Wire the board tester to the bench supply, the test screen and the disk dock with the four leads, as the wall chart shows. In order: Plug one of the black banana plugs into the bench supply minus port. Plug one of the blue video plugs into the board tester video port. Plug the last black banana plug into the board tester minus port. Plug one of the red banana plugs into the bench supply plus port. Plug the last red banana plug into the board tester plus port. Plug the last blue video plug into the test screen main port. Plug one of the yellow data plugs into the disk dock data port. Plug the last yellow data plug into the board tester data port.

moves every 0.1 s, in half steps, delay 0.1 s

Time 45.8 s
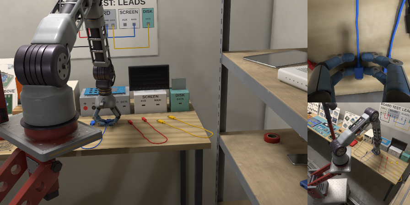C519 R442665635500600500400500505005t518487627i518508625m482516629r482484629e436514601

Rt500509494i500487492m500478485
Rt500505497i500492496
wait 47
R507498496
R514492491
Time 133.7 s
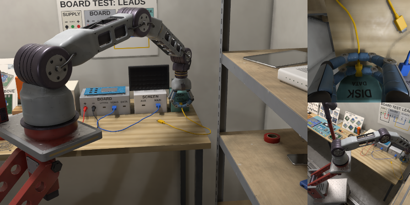C519 R529654660500600500400500493000t519493632i518506631m482514631r482486631e480545594

Rt500484500i500517499m500509499r500491499
Rt500482501i500520500m500512500r500489499
Ri500517502m500512501r500488500
Rt500495500i500507500m500506500r500495500
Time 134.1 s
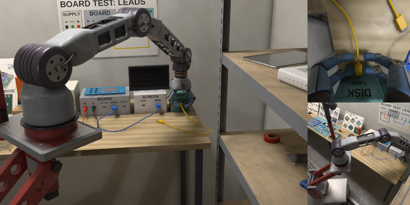C519 R528654660500600500400500493032t519476632i518523631m482523631r482476630e480545594

Ri500501500m500501500
Rt500501499
hold
R500496500
R500480498
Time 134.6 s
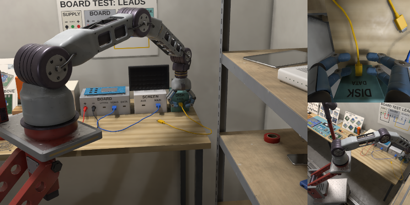C519 R529654660500600500400500493033t519475631i518524630m482525630r482475630e480545594

R499460494500498500500t500501500i500498500m500498500r500501500
R485454476500486500500i500498499m500498499r500502499
R469462458500474500500t500507497i500489496m500489496r500511496
R458474445500466500500t500502500i500499500m500499500r500502500
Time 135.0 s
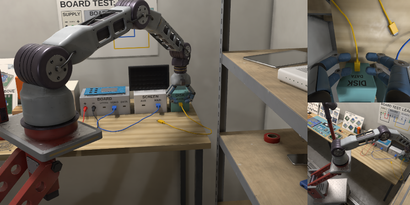C519 R526646656500600500401500484027t519478630i518521629m482521629r482478629e478533591

R454490442500462500500t500503499i500495499m500494499r500505499
R452502441500462502500t500498501i500504502m500504502r500497502
R452508441498462501500t500499501
R455512440498462500500
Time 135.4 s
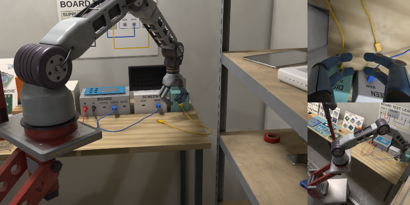C519 R516646644500600500409500458026t519479630i518520630m482520630r482479630e475519587

R456516442500462500500
R463516450500466500500
R470514460500472500500
R483508477
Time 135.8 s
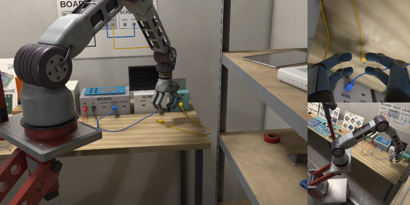C519 R509649633500600501422501437027t519478631i518522630m482522630r482478630e473513584

R494502492
R498500500498500501500
R500500500
hold
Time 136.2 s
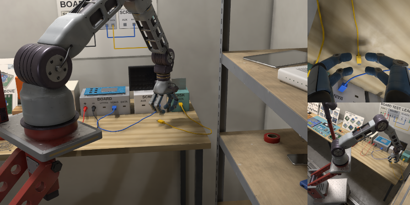C519 R508649632500600500424500436027t519478631i518522630m482522630r482478630e473512584

hold
hold
R500514500500498500500
R500530500500496500500
R500554500500494500500
